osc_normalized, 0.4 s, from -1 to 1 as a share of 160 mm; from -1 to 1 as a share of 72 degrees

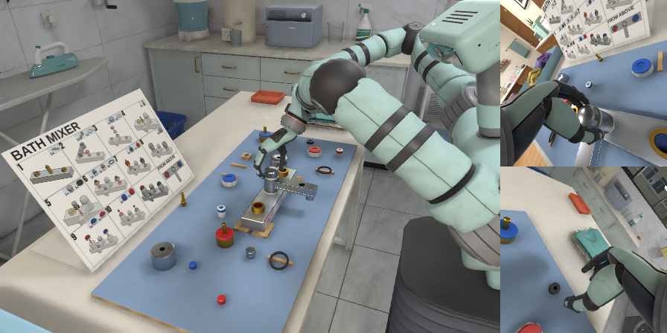R 541 -371 111, 0 0 -100, 31 -95 0, 33, tips 12 8 104, 12 70 106, 5 37 62. L 548 -4 109, 0 0 -100, -61 -80 0, 46, tips 13 -10 105, 20 -68 106, 6 -68 106. Base. Camera 264 759 587, 36 -79 -50, -92 -40 -3

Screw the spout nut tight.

[0.000, -0.002, -0.001, 0.000, 0.000, 0.000, 0.19, 0.000, 0.000, 0.000, 0.000, 0.000, 0.000, 0.000, 0.000, 0.000, 0.000, 0.002, 0.004, 0.000, 0.000, 0.000, 0.17, 0.001, -0.039, 0.000, 0.000, 0.042, 0.000, 0.000, 0.047, 0.000, 0.000, 0.000, 0.000]
